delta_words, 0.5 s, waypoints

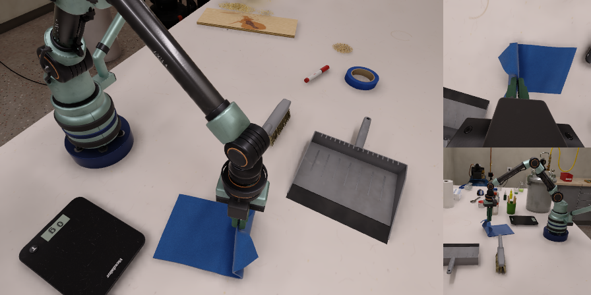R 41 498 217, 2 100 -1, -97 2 25, 3. Camera 1494, 1 77 63, 100 -1 0

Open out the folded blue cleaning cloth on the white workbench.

R left 100 down 29 away 27 tipaway 0 close 2
